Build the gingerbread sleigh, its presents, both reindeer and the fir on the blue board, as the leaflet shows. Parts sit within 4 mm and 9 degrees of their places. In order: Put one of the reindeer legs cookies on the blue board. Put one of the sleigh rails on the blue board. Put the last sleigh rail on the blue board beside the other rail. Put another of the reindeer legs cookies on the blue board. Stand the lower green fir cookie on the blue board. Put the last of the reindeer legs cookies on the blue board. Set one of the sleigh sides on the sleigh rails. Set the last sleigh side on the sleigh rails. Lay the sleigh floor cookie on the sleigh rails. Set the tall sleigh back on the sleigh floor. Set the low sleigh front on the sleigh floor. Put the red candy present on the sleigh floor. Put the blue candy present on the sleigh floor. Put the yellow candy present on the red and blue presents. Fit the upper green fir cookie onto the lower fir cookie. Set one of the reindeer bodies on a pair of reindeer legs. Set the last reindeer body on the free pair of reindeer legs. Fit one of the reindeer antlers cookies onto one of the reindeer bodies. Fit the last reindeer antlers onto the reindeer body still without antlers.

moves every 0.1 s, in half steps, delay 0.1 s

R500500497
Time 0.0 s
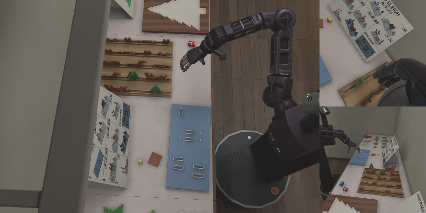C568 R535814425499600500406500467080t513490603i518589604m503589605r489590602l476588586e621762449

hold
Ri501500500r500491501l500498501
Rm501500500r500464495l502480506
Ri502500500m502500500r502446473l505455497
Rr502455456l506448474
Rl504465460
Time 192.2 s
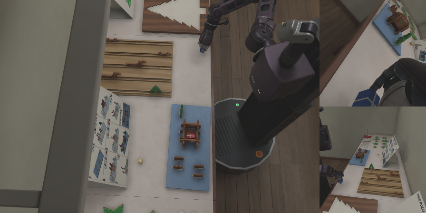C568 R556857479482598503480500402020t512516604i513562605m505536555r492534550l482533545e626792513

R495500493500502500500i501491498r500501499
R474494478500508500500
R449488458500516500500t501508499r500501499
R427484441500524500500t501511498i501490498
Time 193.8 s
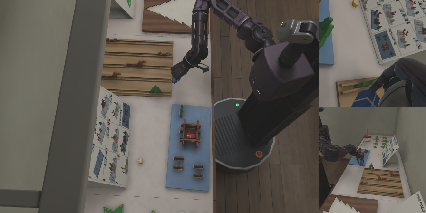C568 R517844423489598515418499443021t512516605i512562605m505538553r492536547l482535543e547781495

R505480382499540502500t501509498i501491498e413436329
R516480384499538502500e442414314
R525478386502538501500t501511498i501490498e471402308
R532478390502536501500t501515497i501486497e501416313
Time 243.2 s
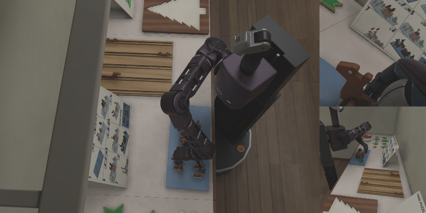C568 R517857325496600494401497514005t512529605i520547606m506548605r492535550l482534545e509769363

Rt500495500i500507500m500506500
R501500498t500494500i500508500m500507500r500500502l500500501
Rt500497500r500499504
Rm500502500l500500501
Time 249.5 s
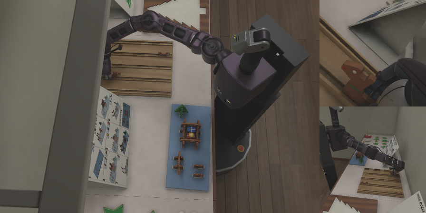C568 R431864442499600500497500400007t512530605i520549605m505550605r492534556l482533550e488791470

Rt501508498i499495499m500496499r500500498l500500499
Rt501513495i499492497m500494497r500500497l500500498
R504496498t502517494i499490497m499492497l500500498
R503484497t502514494i499492497m499494497r500500498l501500498
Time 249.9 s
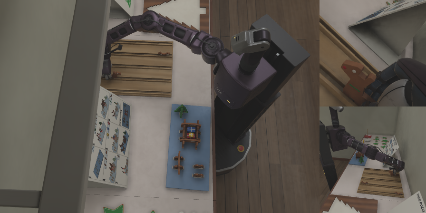C568 R431864442499600500497500400003t513532604i520548605m505548604r492534553l482533548e488791470

R503468497t501513495r500500498l501501498
R501454498t501511496i498494498m500495498r500500498
R500450500t501510497m500496499r500500498l500500498
R500466500t501509497r500500498l500500498
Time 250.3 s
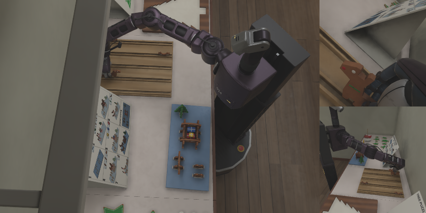C568 R431857442499600500497500400003t512532604i520548605m505548605r492534551l483534546e490789472

Rr500500498
Rt501507497i499496498m500497498r500501498l500501498
Rt501506498
R505494494t501505499i500497499m500498499
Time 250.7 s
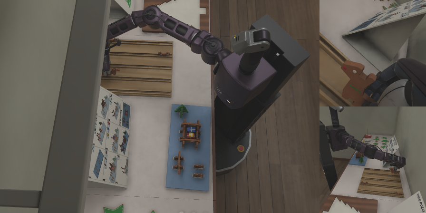C568 R431855442499600500497500400004t512531604i519548605m505548605r492534549l482534544e490787473

R518478476500508500500t501508498i500496499m500497499r500501500
R531462455500516500500t502513496i499493498m500495498
R545452433500524500500m500494497r499501499
R551450420497530500500t501511497m500494498l500501500
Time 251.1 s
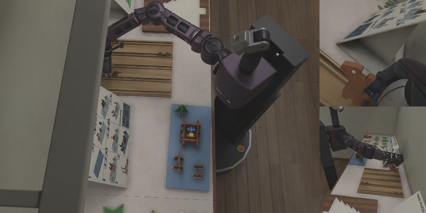C568 R435850436499600500490500401003t512532604i520548605m505548605r492535548l482534543e493786477

R556454411497534500500t501508497i499495498m500496498
R560462407497534500500t501506498i500496499m500497499
R562472405498534499500t501505498i500497499l500500501
R560478407498536499500t500504499i500498499m499498499r500500501l500499501
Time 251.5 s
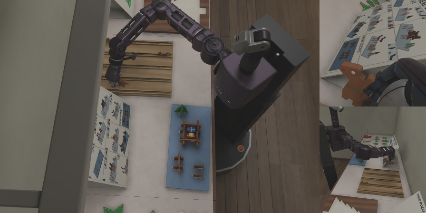C568 R446841417498600499467499406004t512531604i520547606m506548605r491535548l482535543e500784484

R560488407498536499500t500503499m499499499r500500502l501499502
R561494402498538499500r500499503l501499502
R560506401498538499500t501505499l501499502
R556516405497536500500t501508498i499497499m500497499e443498437
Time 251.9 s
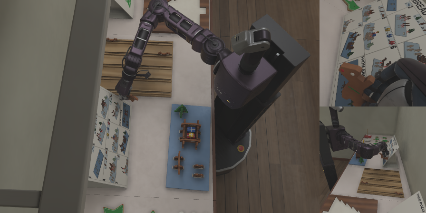C568 R459839398499600500444499417005t512530604i520547605m505548605r491535550l482534545e496784481

R554536414497534500500t501510497i499496499m500496499r500501499l500500499
R547550427499530502500i499495499r500501498
R535560451499520502500t501508497
R521554473499510502500t501506498i499496499r500501498l500501499
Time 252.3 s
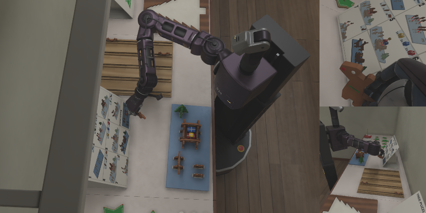C568 R469847382498600499427498432004t512531604i520548606m505548605r491535549l482534545e485785466

R511534491498504499500t501504499i499497499m500497499r500500499
Rt501504499i499498499m500498499r500500501
Rt500503499i500498499r500499502l501499502
Rt500503499i500499499m500499499r500499503
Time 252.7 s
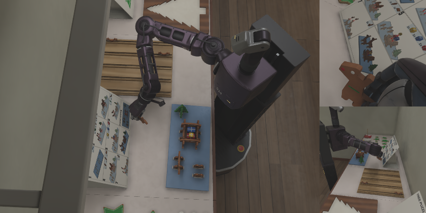C568 R471853380499600498425498434005t512530605i520548606m505548605r491535549l482535544e483789461

Rt500502500l501499503 B499501500
Rr500500502 B492507500
Rt501507498i499497499m500498499l500500501 B480517500
Rt501508497m500497499r500500499l500500499 B469528500
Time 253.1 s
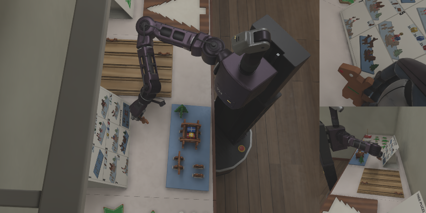C568 R472854380499600498425498434005t512530605i520548605m505548605r491535552l482533547e484789461

R513492498500500503500t501506498r500500498 B462534500
R507496498m500498499 B460535499
Rt501507498i500496499m500497499l500501499 B464531499
Rt501508498i499495499m500496499r500501498l500501499 B473523500
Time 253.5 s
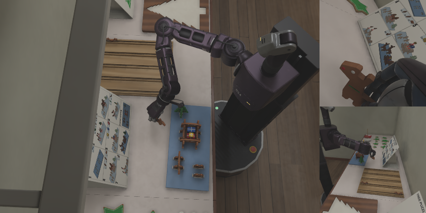C568 R494853377498600498425497434004t513531604i520548605m505548605r492535550l482533546e503789459

Rl500501498 B487512500
Rt500507498i499496499
Rt500505498i500497499m500497498
Rt500504499i500498499m500498499l500500501
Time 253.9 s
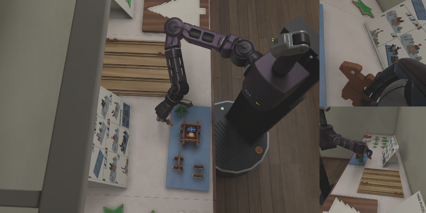C568 R500853377498600498425497434004t512531605i520547606m506548605r492536549l482535544e513789458

Rt500503499r500499501
Ri500499499m499499499r500499502l501499502
Rt500503499i500499500m499499500r500499503l501499502
Rl501499502
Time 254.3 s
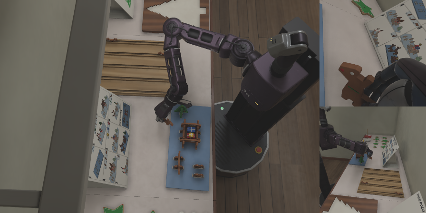C568 R500853377498600498425497434005t512530605i520548605m505548605r492535550l482534546e512789458

Rt501505499i499498500r500500502
Rt501504499m500498499
hold
R508494491500502500500t500503499i500498499
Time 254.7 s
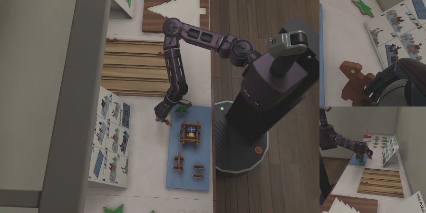C568 R500853377498600498425498434005t513530605i520548606m505548605r492534552l482533547e512789458

R519484472500510500500t500502499m500499499
R532472451500518500500l500500501
R545466430500526500500r500500501e465496406
R554468417500530500500t501506498m500498499e461472371
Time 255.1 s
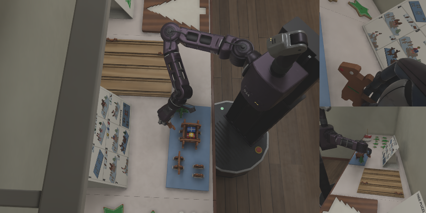C568 R504849370498600498419498441005t512530604i520547605m505548605r492534552l482533548e510789452

R559474411500532500500t501510497i499496499m500496499r500500499l500500499
R559478411500532500500t501512496i499495498m500495498r500500498l500500498e493384313
R556480414502534501500t501512496i499494498e524372306
R555484415500534503500t501510497r500500498l501501498e549402322
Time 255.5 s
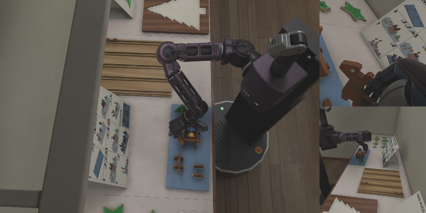C568 R516845352498600498408497460004t513531604i520547605m505548605r492534552l482533547e504777420

R561490412500534500500t501509497i499495498r500500498l501501498e564438341
R559496411500534500500m500496498r500500498e574460360
R559500411500534500500t501508498i499496499r500500498l500500498e579478376
R559506411500532500500t501507498r500501498e586492386
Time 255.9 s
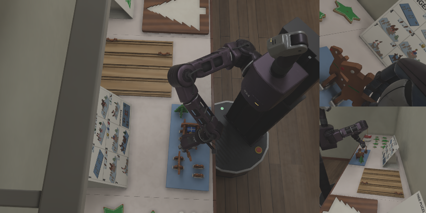C568 R527843335497600499401497484004t513531604i520547605m506548605r492534550l483534545e516762387

R563512412497532500500l500501499e588508396
R558520421497530500500t501506499i499497499m499498499e583518414
R543526442500522500500t500504499i499498499r500500501l500500501e562530438
R526524464500512500500t500503499r500500502l500499502e541524462
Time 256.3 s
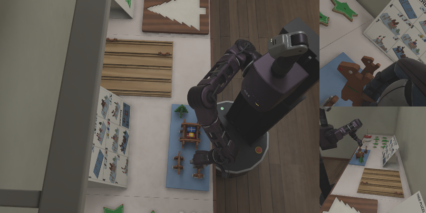C568 R538846317497600499400497507004t513530605i520547606m505548605r492535548l482535543e534762365

R510514485i500499499m500499499r500499503e517514483
Rt500503499m500499500l500499502
Rt501504499i500498500r500499502l500499502
R502498501t501508498i499496499m500497499l500500501
